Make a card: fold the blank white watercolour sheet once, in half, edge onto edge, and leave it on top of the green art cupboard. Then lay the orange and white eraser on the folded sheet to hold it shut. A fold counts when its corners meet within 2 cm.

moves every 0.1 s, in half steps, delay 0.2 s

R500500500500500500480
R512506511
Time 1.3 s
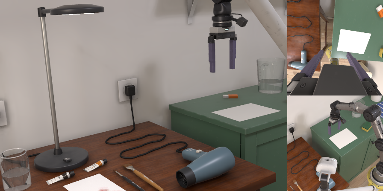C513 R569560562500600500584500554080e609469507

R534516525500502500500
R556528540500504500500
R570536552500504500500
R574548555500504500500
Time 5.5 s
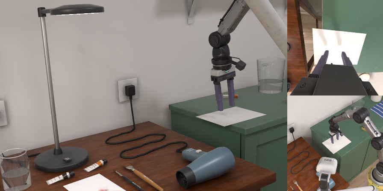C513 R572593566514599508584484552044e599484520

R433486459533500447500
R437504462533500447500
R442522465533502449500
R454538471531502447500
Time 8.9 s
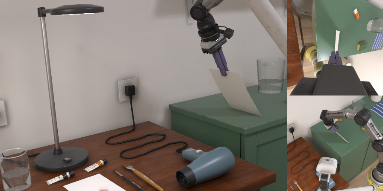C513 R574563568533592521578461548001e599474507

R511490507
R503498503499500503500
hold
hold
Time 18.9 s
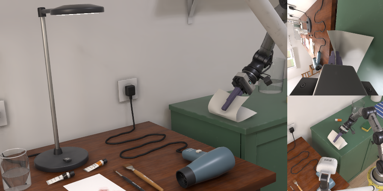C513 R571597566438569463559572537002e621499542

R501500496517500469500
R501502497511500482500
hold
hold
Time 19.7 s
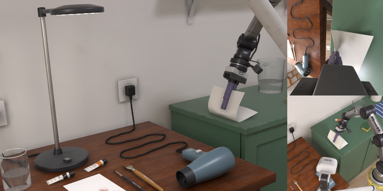C513 R572595566463590478577543548002e613488531

R518452511499500498540
R524440515500500500540
R526432514500500500531
R521432512
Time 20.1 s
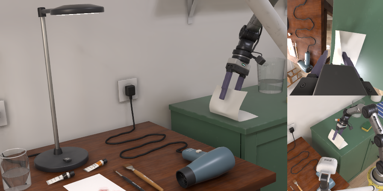C513 R575587568464590477577543548056e615485529

R516438509
R510452505
R505468503
R501486502
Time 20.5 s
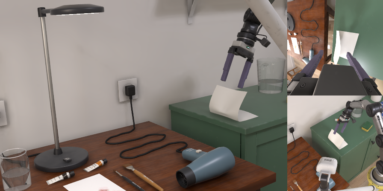C513 R579573571464591478577542548080e620479525

hold
hold
R492500496486520496482
R487500494468542494500
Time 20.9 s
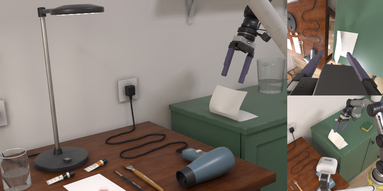C513 R580570571464591477577542548080e620477524

R480500492455558492500
R477500489446568491500
R474504486440574491500
R472512486440574491500
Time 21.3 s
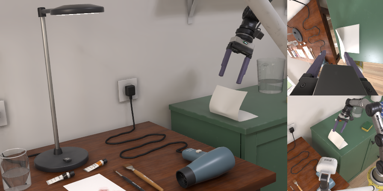C513 R576570569459585467589545508062e619480528

R470524487440574491500
R470534485439572493500
R471546484439570495500
R476556485444564498500
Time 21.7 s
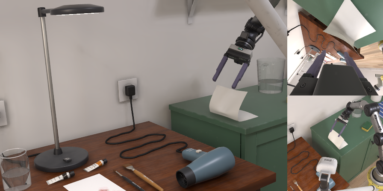C513 R570573566444571458577526441062e620486534

R495556497465540501500
R513554508486514503500
R523546513
R529540516
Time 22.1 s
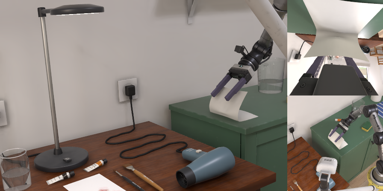C513 R567585565429558460549500413062e621494540

R525538513507500489500
R518536509512500479500
R508532506521498461500
R503530501526500447500
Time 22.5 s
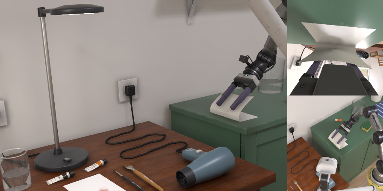C513 R572594567432562462549500413062e624500545

R499524498531500443500
R499522498531500443500
R499522498528500446500
R499524496526500453500
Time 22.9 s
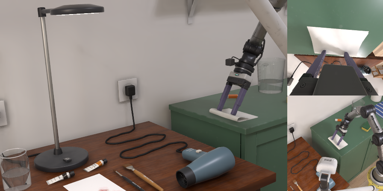C513 R573599568461589478549500413062e616491536

R497522497519500464500
R497522497513500475500
R499520496506500485500
R501516496502500493500
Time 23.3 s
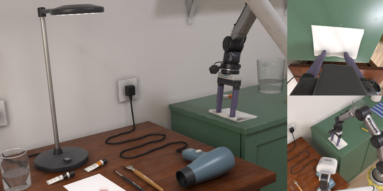C513 R573601568490599495549501413061e605486528

R503500495502500493500
R500482494503500490500
R500474494503500490500
R499472498504500494500
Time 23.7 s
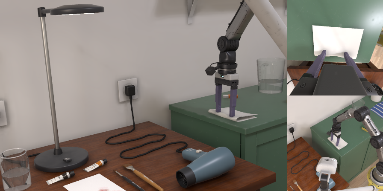C513 R573600568496600498549500413062e602486526

R498482501
R500494500499500498500
hold
hold
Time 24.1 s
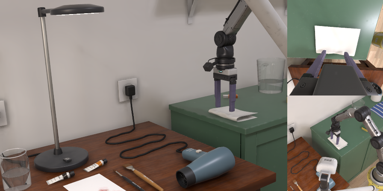C513 R572595568500600500549501413062e602483523

R507500489500498500518
R511504477
R511514477500498500500
R509524482500498500500
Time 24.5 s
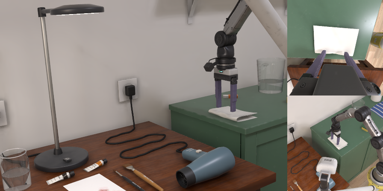C513 R573596566500600500550500413070e602483522

R507530489500498500500
R503528497
R502524499
R501524497
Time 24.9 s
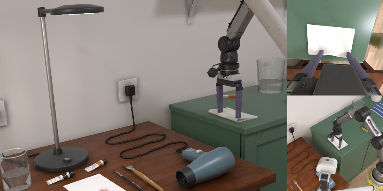C513 R575600563500600501551501414080e602483522

hold
R503516497
R503500497
R500482500
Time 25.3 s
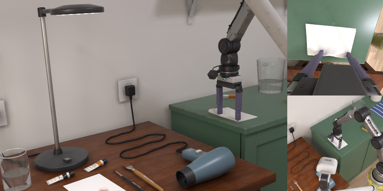C513 R575601563499600501551501414079e602484522

R488472521
R477472544
R477500539
R486528526
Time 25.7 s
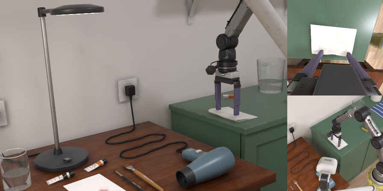C513 R573597566500600500551500414080e602483522

R494536513
R497530505
R500522500
R501518497
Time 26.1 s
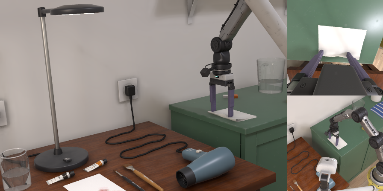C513 R570601571500600500551500414080e599488526

hold
hold
R503488497500500500490
R505460503500502500490
R514446535499514504490
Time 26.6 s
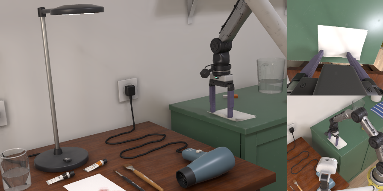C513 R570601571500600500551500414080e599489527

R527446569498526511476
R536460587496534514500
R539474597496538514500
R540484600496538514500
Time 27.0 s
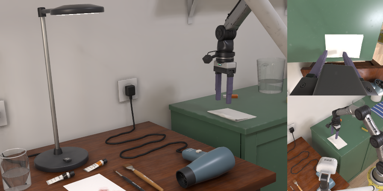C513 R574591581494600499539501408046e604486528

R540488600497538516500
R540492600499538515500
R540494600501538515500
R540500600501538516500
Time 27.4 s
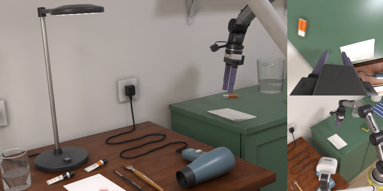C513 R583587603482598499510501401045e613493539

R540502598503538516500
R536504587503534514500
R529502573502528512500
R520502552503520508500
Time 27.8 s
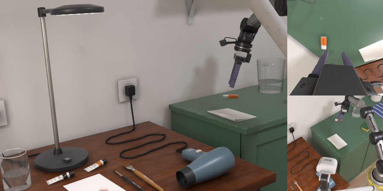C513 R591587625472596506481500402045e621507551

R512502534501512504500
R506500517501506502500
hold
hold
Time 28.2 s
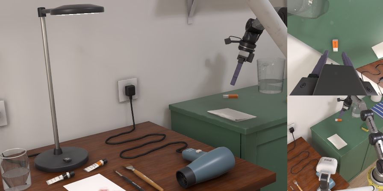C513 R595588635468594510468499405045e625519557

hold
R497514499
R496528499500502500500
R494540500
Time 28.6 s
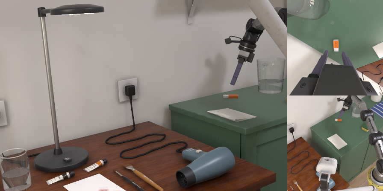C513 R595587635468594511468500405045e625519557

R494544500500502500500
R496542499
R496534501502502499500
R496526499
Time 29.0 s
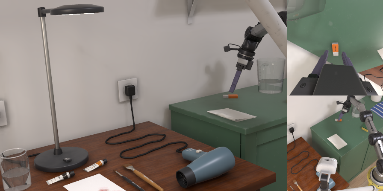C513 R594596635468594511467500406045e624522558

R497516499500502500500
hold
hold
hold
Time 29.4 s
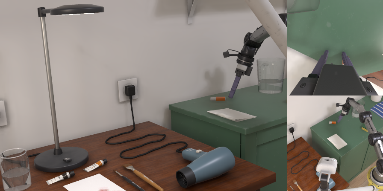C513 R593601635468594512466500406045e624524558

hold
R504474499
R503452495500498500500
R476452485499490496500
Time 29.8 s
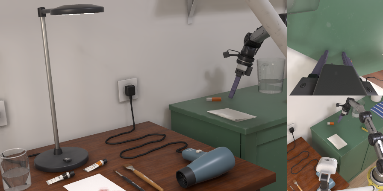C513 R593601635468594512466500406045e624524558

R446470472497482491500
R433498470496480489500
R439522474497484491500
R461538484498490494500
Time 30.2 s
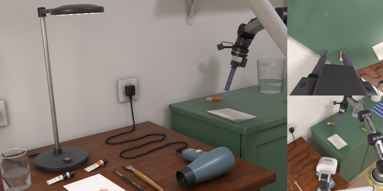C513 R586592631471595508474500403045e620519556

R484538495
R496532499
R498520501
hold
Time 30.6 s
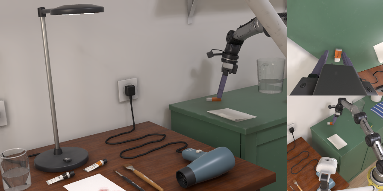C513 R579600628475597505480500402045e613523556

hold
hold
R504474501
R504452499499500498500
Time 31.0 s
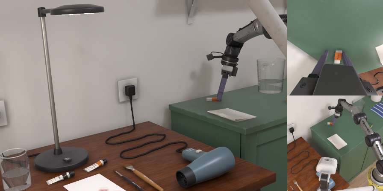C513 R579601628474597505480500402045e613525556

R487464492499500490500
R468494486496500482500
R471522491
R484536497499498496500
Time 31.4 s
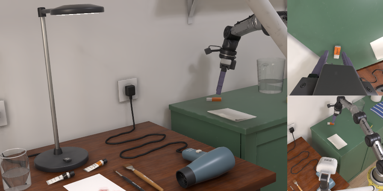C513 R577595627479598504480500402045e612522555

R494532500
R496518501500500500500
R498510501
hold
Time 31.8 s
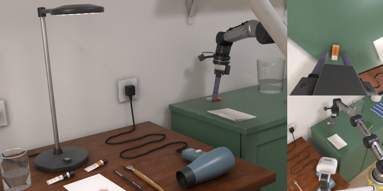C513 R574601626483598503481500402045e608528556

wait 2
R500498500500500500460
R500498500500500500460
R501500502500500500460
R501500502500500500468
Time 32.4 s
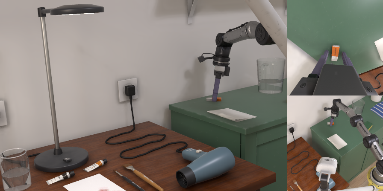C513 R574602626483598503481500402045e607529556

hold
hold
R503486497
R507460496500496500500
R511446482500476500500
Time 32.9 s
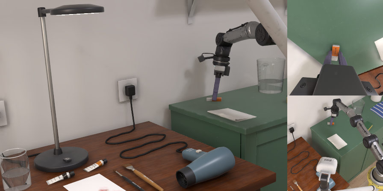C513 R574601626483598503481500402021e607530556

R514454453500442500500
R516468434500418500500
R514480430500410500500
R510490431497408499500
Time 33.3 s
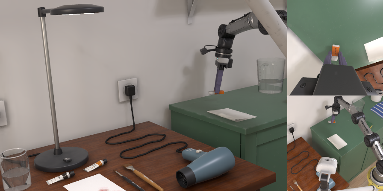C513 R576592621482598500502500400021e609518553

R510494429497408499500
R512496430500408500500
R512496430500410500500
R510500431500410500500
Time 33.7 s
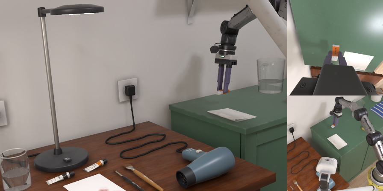C513 R579589606487598488565500424021e610506547

R510502431500408500500
R510504431499408498500e487458468
R510508431499410498500
R510518437498418501500
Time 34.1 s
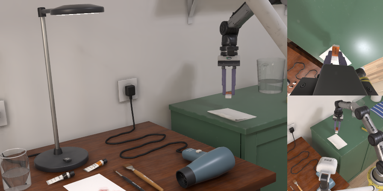C513 R582589591497599483599501484021e608496540

R509532451498432501500
R506540466500454500500
R502540487500480500500
R499532498
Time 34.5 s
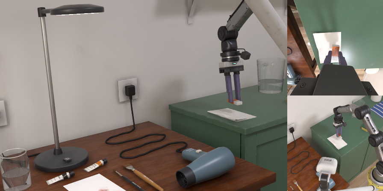C513 R584593577507598484590500544021e605490533

R500524500
R500512500
hold
hold
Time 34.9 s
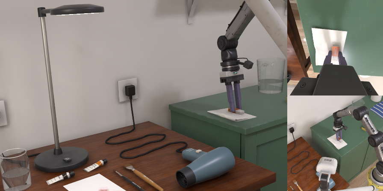C513 R584601575509598485586500552021e604492534

hold
R500500500500500500513
hold
hold
hold
